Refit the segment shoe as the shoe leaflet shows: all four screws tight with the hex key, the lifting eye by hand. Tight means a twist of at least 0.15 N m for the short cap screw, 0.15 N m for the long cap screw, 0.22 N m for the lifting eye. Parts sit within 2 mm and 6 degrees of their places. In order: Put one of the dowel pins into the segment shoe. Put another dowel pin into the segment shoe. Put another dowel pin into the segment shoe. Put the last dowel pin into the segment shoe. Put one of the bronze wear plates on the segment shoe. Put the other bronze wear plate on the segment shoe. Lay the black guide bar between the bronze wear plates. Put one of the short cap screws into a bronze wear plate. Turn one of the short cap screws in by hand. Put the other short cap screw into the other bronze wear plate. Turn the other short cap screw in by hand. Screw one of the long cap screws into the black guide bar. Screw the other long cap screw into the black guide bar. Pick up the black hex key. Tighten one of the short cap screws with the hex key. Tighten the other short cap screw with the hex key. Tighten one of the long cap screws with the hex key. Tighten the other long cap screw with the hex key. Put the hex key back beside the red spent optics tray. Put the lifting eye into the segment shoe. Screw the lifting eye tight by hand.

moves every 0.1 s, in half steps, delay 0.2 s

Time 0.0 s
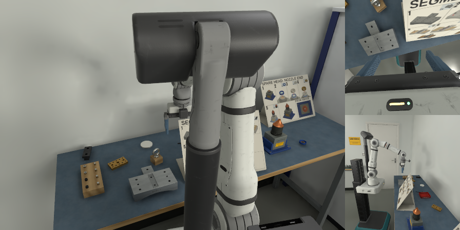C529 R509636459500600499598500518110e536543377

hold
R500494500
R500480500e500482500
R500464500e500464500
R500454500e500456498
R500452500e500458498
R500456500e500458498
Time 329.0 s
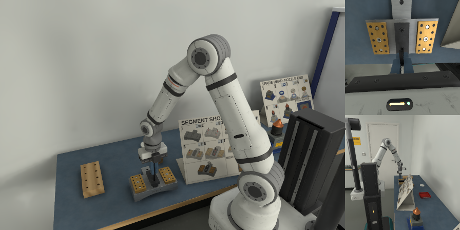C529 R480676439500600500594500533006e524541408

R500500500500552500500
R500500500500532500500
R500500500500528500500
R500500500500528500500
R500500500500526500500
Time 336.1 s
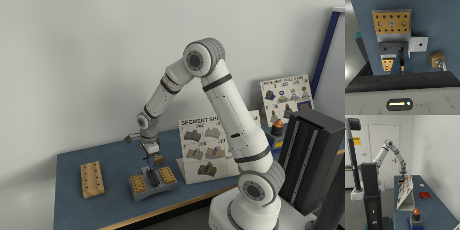C529 R475675452500600501466499594006e522544414

R500500500500610502500
R500500500500610500500
R500500500498612500500
R500500500498612502500
R500500500500610502500
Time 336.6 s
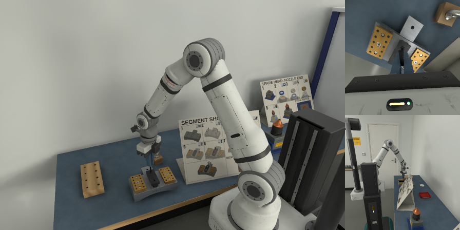C529 R475675452501600500565500576006e522544414

R500500500500610500500
R500500500500610500500
R500500500500612500500
R500500500500612500500
R500500500500610500500
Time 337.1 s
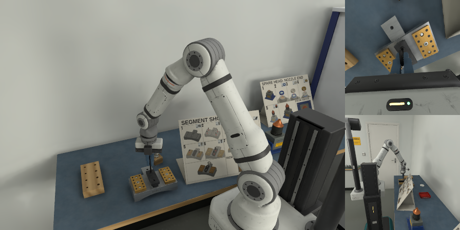C529 R475675452500600500600500493006e522544414

R500500500500610500500
R500500500500612502500
R502500500500612502500
R500498500500610500500
R500498500500610500500
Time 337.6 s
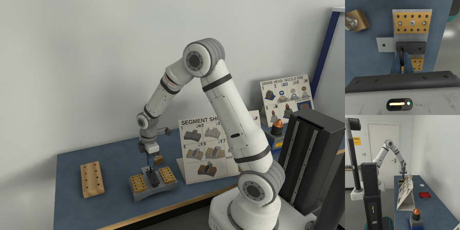C529 R475675452500600500534500406006e521545414

R500498500500604500500
R502498500500566500500
hold
hold
R500500500500500500500
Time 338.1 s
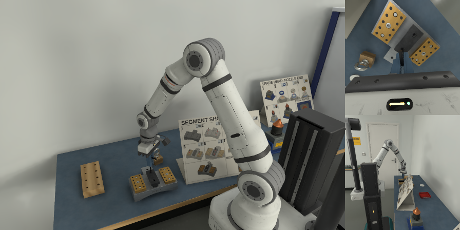C529 R475675452500600500457500410006e522544414

hold
R500498500
R500492498
R502486498500494500500
R502488498500468500500
R500496500500440500500
R498500502500414500500
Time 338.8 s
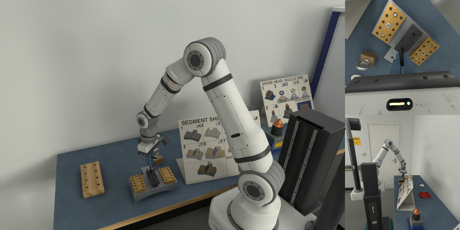C529 R475673451500600500457500410006e522544414

R500500500500398500500
R500500500500390500500
R500500500500390500500
R500500500500390498500
R500498500500390498500
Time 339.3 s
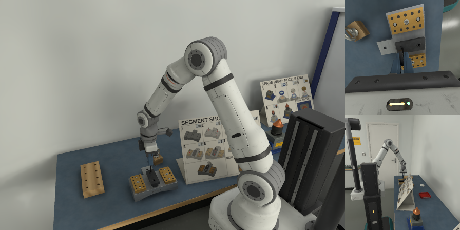C529 R475673451500600500526500403006e523544414

R500498500500388500500
R500500500500388500500
R500500500500390500500
R500500500500390500500
R500500500500388500500
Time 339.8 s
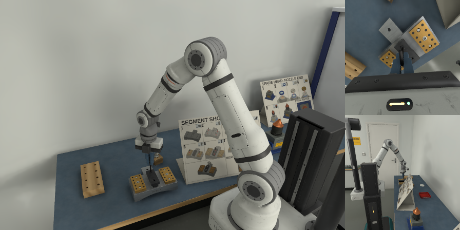C529 R475673451500600500599500484006e523544414

R500500500502388500500
R500500500502390500500
R500498500500390498500
R500498500500388498500
R500500500500388500500
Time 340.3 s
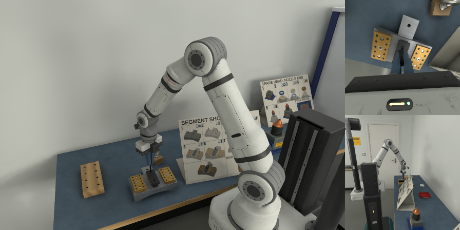C529 R475673451500600500571500570006e523544413

R502500500500390500500
R502500500502390500500
R500500500502388500500
R498500500500388500500
R500500500500390500500
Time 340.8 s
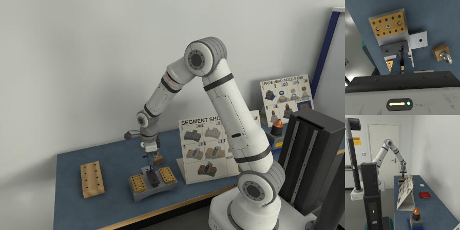C529 R475673451500600500476500597006e523544413

R500500500500390500500
R500498500502388500500
R500498500502396500500
R500500500500436500500
R500500500500478500500
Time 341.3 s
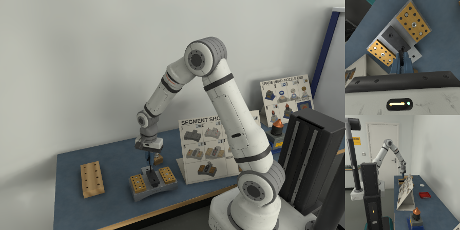C529 R475673451500600500402500517006e523544413

R500500500500496500500
hold
hold
hold
hold
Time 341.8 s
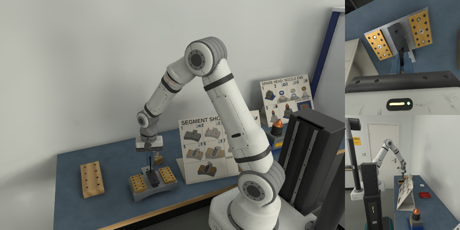C529 R475673451500600500401500489006e523544413

R500502502
R500506502
R500508500
R500506500
hold
R500502500
R500504500500504498500
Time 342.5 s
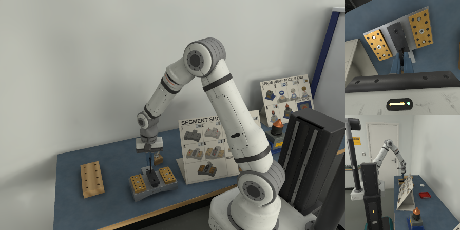C529 R475674452500600500401500489006e522544414

R500504500500532500500
R500502500500562500500
R500500500500588500500
R500500500498604500500
R500500500498610500500
